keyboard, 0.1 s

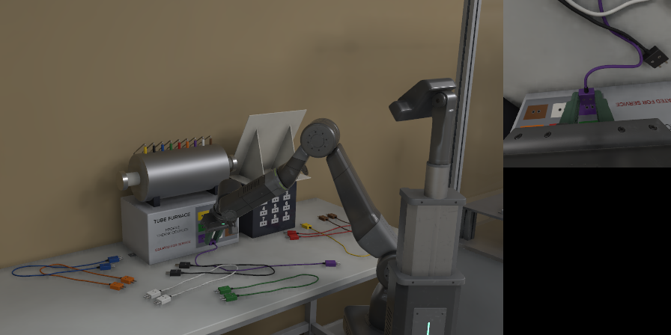R -128 720 1761, -29 87 40, -81 -1 -58, 24. Base. Camera 781, 0 25 97, 100 -1 0

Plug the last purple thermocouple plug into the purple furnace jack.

> a1 w1 x24
